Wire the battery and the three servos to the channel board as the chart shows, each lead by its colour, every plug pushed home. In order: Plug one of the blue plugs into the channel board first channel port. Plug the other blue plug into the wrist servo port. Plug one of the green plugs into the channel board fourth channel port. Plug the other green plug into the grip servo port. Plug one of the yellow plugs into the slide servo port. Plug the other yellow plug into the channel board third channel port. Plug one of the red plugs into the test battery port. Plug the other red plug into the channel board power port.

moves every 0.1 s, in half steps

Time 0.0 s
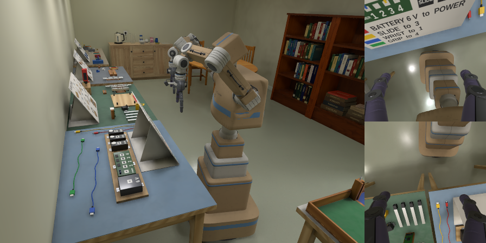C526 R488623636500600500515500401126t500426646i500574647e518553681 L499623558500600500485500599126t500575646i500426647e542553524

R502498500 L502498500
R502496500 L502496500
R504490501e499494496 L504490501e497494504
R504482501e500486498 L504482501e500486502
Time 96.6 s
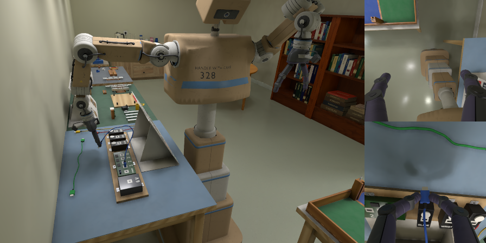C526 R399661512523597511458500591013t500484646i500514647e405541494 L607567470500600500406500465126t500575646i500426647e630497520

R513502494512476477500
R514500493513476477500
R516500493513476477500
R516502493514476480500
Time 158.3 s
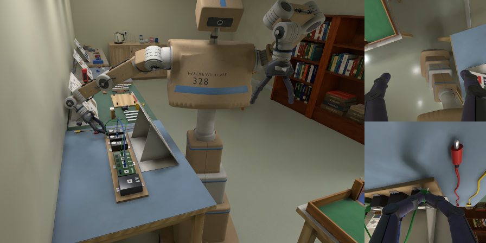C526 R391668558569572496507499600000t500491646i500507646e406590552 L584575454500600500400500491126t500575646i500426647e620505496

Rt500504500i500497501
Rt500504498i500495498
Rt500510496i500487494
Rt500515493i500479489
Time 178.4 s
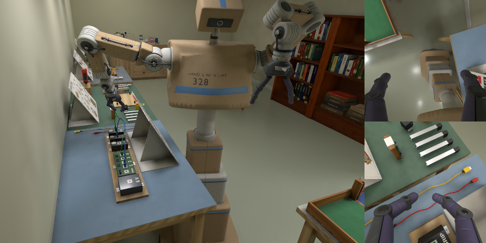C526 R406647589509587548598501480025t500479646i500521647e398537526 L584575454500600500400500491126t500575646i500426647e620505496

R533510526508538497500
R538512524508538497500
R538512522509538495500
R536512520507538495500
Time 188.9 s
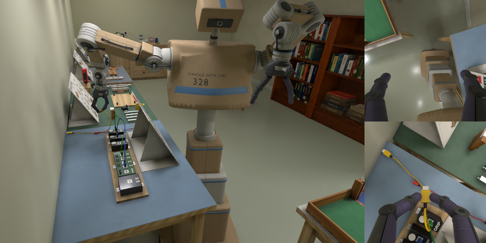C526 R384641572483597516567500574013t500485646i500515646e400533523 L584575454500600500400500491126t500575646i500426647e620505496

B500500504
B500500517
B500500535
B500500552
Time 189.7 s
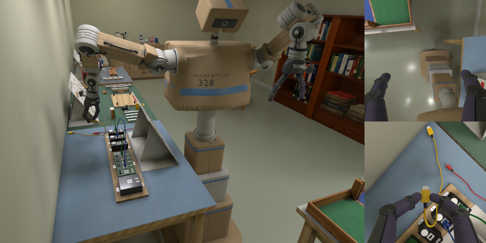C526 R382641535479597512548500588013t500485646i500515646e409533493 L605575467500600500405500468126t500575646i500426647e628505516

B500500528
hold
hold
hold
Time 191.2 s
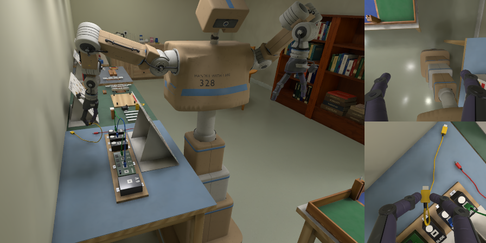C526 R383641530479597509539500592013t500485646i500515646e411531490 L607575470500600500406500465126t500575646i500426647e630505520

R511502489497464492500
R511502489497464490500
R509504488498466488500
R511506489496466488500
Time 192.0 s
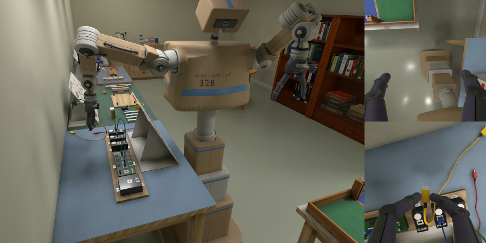C526 R388644523493600499491500600013t500485646i500515646e409535491 L607575470500600500406500465126t500575646i500426647e630505520

R517510485503468482500
R516512483503468482500
R517514483506470481500
R517516483507470481500
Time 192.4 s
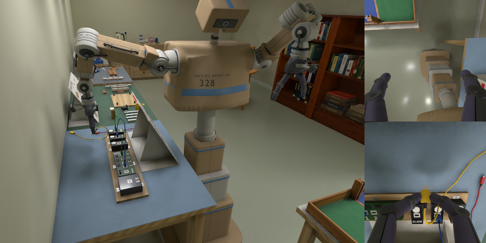C526 R391647520506600502469500595013t500485646i500515646e409536489 L607575470500600500406500465126t500575646i500426647e630505520

R520516482507470481500
R523516479508470480500
R524516477510470480500
R525518475513470479500
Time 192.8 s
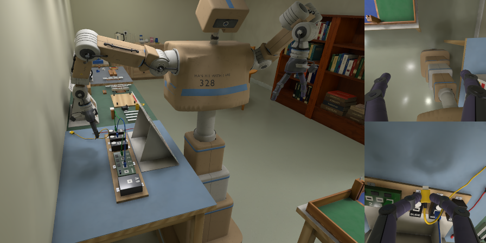C526 R396651515519598511449500586013t500485646i500515646e410537487 L607575470500600500406500465126t500575646i500426647e630505520

R525520475514472480500
R523522475516474481500i500491496
R523522475519476480500i500492497
R525524480521480478500
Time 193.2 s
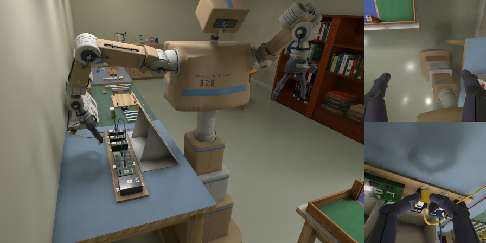C526 R401656510529592526434500575013t500485646i500515646e410541484 L607575470500600500406500465126t500575646i500426647e630505520

R526530489522484477500t500507497i500491497
R523534496524488477500t500508497i500489496
R523540503527490476500t500507497i500491497
R512534509522496483500i500490496e481588531
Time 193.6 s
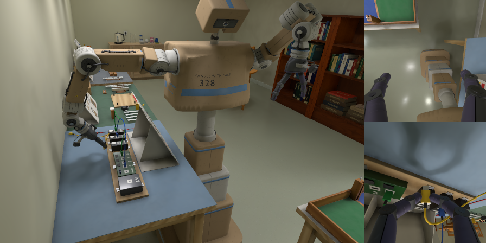C526 R406663509541580544427500568013t500485646i500515646e408554485 L607575470500600500406500465126t500575646i500426647e630505520

R499522514514502491500t500508497i500488496
R509514510510502491500t500507497i500490496e494582532
R521506506510500491500t500508497i500488496e505564509
R524498499t500510496i500486494
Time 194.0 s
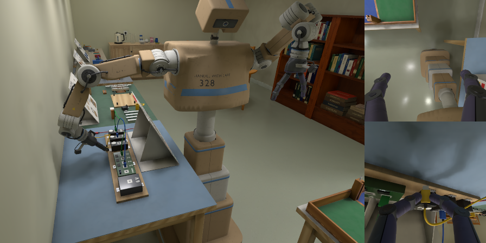C526 R408668510548573550428500569013t500486646i500515646e407569491 L607575470500600500406500465126t500575646i500426647e630505520

R512494503t500508497i500488496
R506496507502498501500t500505498i500492497
hold
hold
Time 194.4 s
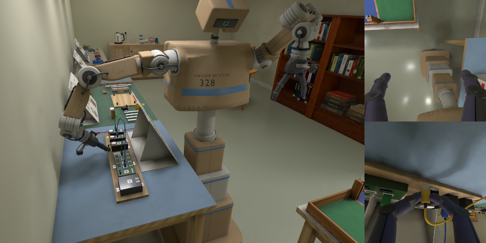C526 R409667510547572551427499568013t500485646i500515646e407569490 L607575470500600500406500465126t500575646i500426647e630505520

Rt500506498
hold
hold
hold
hold
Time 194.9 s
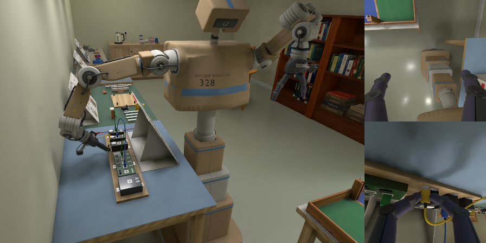C526 R409667510547572551427499568013t500485646i500515646e407569490 L607575470500600500406500465126t500575646i500426647e630505520

R507496509t500505498i500494498
R514498514t500504498i500495498
R513496516t500504499i500495499
R510496513t500503499i500496499
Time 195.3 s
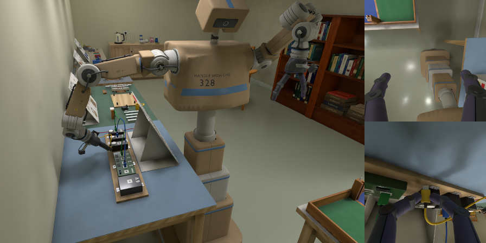C526 R411667512547571552427499568014t500485646i500516646e407567490 L607575470500600500406500465126t500575646i500426647e630505520

R506494511
R507496509
R507496509
R507498509i500495498
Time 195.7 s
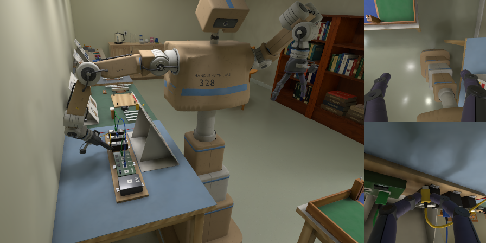C526 R412667513547572551427499568013t500486646i500515646e406565490 L607575470500600500406500465126t500575646i500426647e630505520

hold
hold
hold
hold
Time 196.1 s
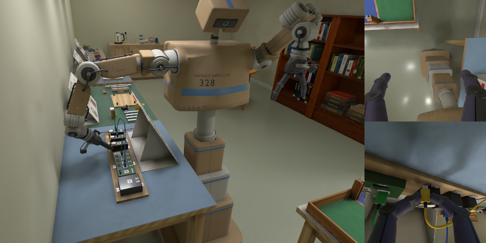C526 R412667513547572551427499568012t500486646i500514646e406564490 L607575470500600500406500465126t500575646i500426647e630505520

hold
Rt500505498i500492498
Rt500507498i500490497
R501494503
R499490502i500490496
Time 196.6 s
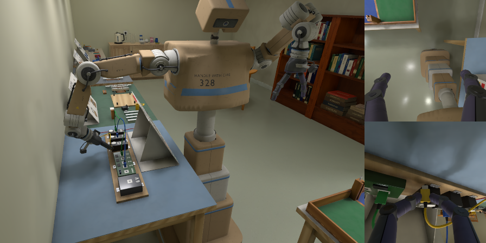C526 R412667513547572551427499568010t500487646i500514646e406564490 L607575470500600500406500465126t500575646i500426647e630505520

R494474498500502500500t500507497
R493460497500506500500
R493456501501516503500
R499462508501524503500
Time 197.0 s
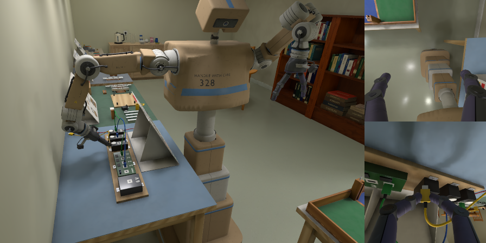C526 R410660512550572548432498573010t500487646i500514646e406558489 L607575469500600500406500465126t500575646i500426647e630505520

R505468515502530501500t500508497i500488496
R509472521502530501500t500509496i500486494
R517476528504530501500t500511495i500483493
R523482533502530501500t500509496i500486494
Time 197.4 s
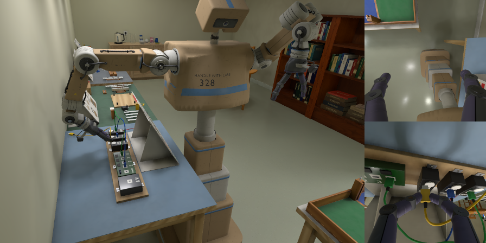C526 R413656516558571539448495586009t500487645i500513646e406552490 L607575470500600500406500465126t500575646i500426647e630505520

R532492539502530501500t500506497i500490496
R536502538501528503500t500508497i500487495
R531510530501520503500t500507497i500490496
R524510520499512502500
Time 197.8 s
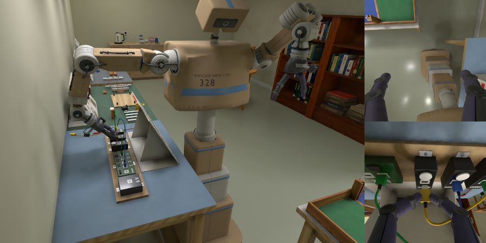C526 R419657522563572530464494593010t500487645i500513646e405552493 L607575470500600500406500465126t500575646i500426647e630505520

R513506511500506500500
hold
Rt500507498
hold
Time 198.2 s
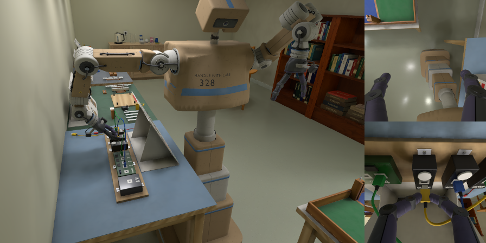C526 R420658523564572529465494594010t500487646i500513646e405553493 L607575470500600500406500465126t500575646i500426647e630505520

hold
hold
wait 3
R506504502498500499500
R507508503496502499500
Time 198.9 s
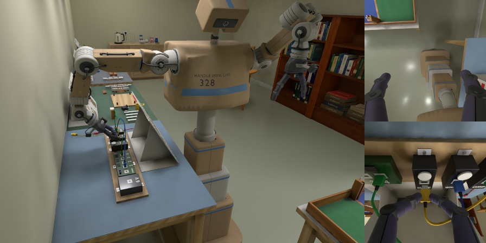C526 R420658523564572528465494594010t500487646i500513646e405553493 L607575470500600500406500465126t500575646i500426647e630505520

R506510502
R501508503
hold
hold
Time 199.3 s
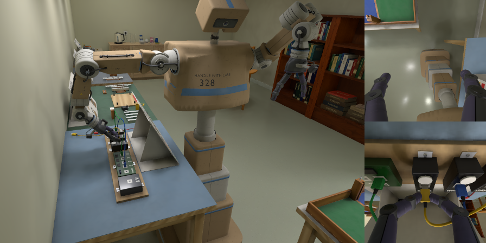C526 R421660523564572527466495594010t500487646i500513646e405556494 L607575470500600500406500465126t500575646i500426647e630505520

hold
R504498501
R504500501
R502502501
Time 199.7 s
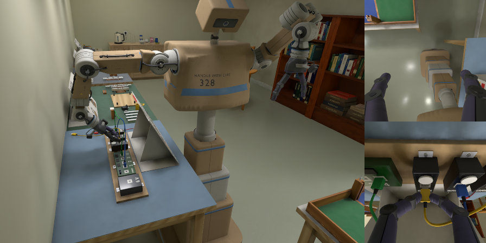C526 R421660523564572527466495594010t500487646i500513646e405556494 L607575470500600500406500465126t500575646i500426647e630505520

R502502501
R502504501
R501506503t500509496i500488495
Rt500510495i500485494
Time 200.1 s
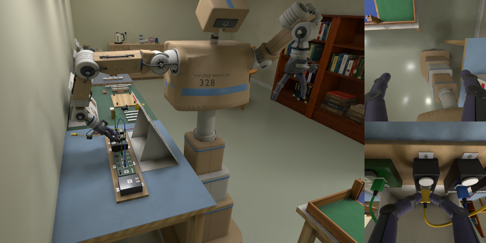C526 R421661523565571527466495594010t500487646i500513646e405557494 L607575470500600500406500465126t500575646i500426647e630505520

R499502502499500502500t500512495i500483493
Rt500513494i500480491
Rt500515493i500478490
Rt500516492i500476488
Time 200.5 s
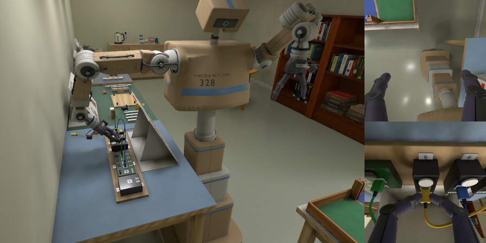C526 R421661523564572527466495594009t500488645i500513646e405557494 L607575470500600500406500465126t500575646i500426647e630505520

R501504503
R501506503i500475488
R501508503
R501508503
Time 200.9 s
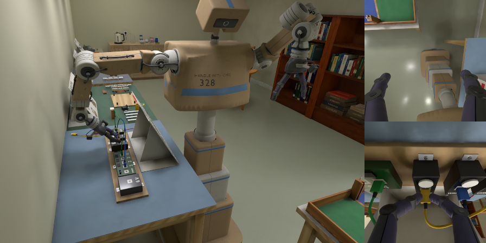C526 R421662523564572527466495594008t500488645i500513645e405558494 L607575470500600500406500465126t500575646i500426647e630505520

R501510503
R502510501
R504508501
R504508501
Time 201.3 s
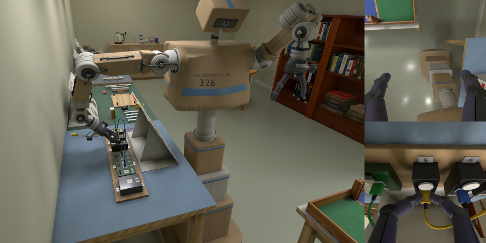C526 R421663523564572527466495594008t500488645i500513645e405559494 L607575470500600500406500465126t500575646i500426647e630505520

hold
hold
R504504501
R504500501
R504498501
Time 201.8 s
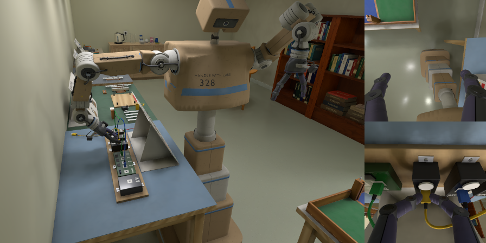C526 R421663523564572527466495594008t500488645i500513645e405559494 L607575470500600500406500465126t500575646i500426647e630505520

R504496501
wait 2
Rt500512495i500481491
Rt500504499i500493498
Rt500499500i500501500
Rt500497500i500503500
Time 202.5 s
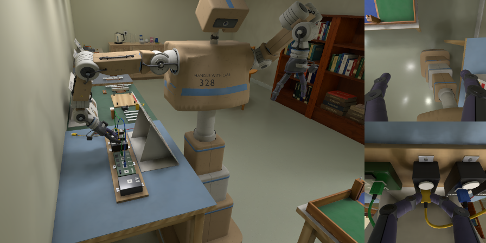C526 R421663522564572527466495594011t500487645i500515646e405558494 L607575470500600500406500465126t500575646i500426647e630505520

Rt500495500i500504500
Rt500491500i500506500
Ri500507500
Rt500495501i500504501
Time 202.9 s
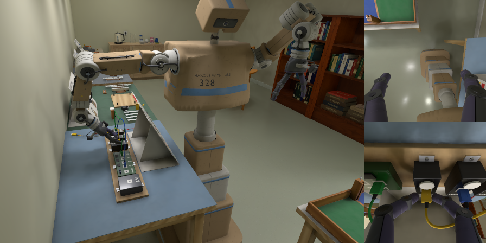C526 R421663522564572527466495594025t500479645i500521646e405558493 L607575470500600500406500465126t500575646i500426647e630505520

R497496501
R490488498
R477478493i500499500
R457462483497500503500
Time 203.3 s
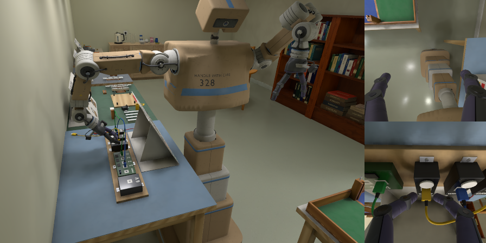C526 R419661521564572527466495594028t500477646i500523647e405557494 L607575470500600500406500465126t500575646i500426647e630505520

R447452477494500504500
R464464483
R487482495497500501500
hold
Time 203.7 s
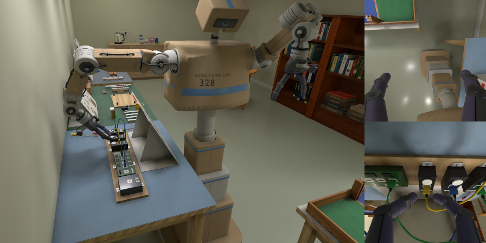C526 R411654518563574525466497594028t500477646i500522647e405552494 L607575470500600500406500465126t500575646i500426647e630505520

hold
R484482498495506513500t500501500i500498500
R464464492490512526500i500499500
R455456495487516532500
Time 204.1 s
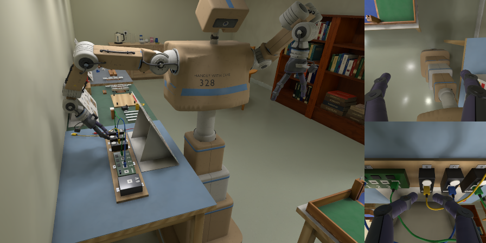C526 R407651517557580520470497595026t500478646i500521647e405547494 L607575469500600500406500465126t500575646i500426647e630505520

R456462497487516532500
R461472502487518532500
R464482505490518530500e506458517
R468490511492518531500
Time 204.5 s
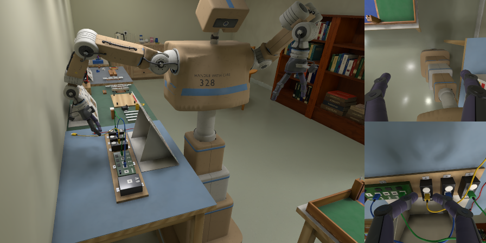C526 R398646516539592508482500598026t500478646i500521647e407536497 L607575470500600500406500465126t500575646i500426647e630505520

R470494516496518533500
R472494521496520533500
R473496526498520532500
R471498529498520532500
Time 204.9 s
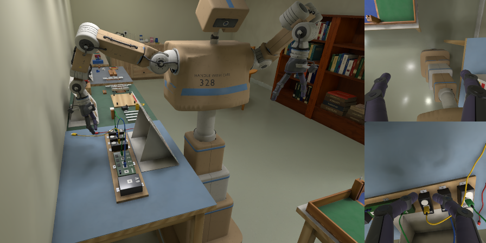C526 R391646519518598501496500600026t500478646i500521647e408531499 L607575470500600500406500465126t500575646i500426647e630505520

R470498533500520532500
R470498538501520530500
R471498540503520531500
R473498541503520531500
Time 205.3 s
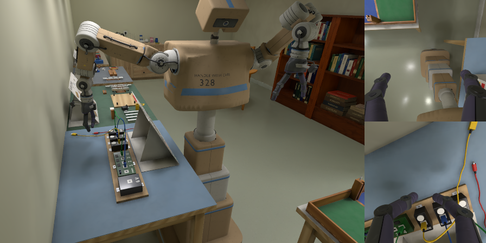C526 R384646526496600501510500599026t500478646i500521647e407531501 L607575470500600500406500465126t500575646i500426647e630505520

R474498539503520531500
R474500539505520532500
R474504537506520533500
R472510538508520533500
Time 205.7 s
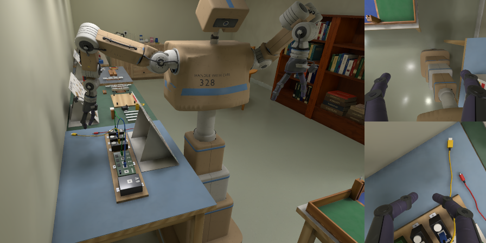C526 R378647534475597506525500597026t500478646i500521647e406533502 L607575470500600500406500465126t500575646i500426647e630505520

R472516538509518532500
R474524537512518530500e492556477
R476532538512518530500
R476534538513518531500e494576472
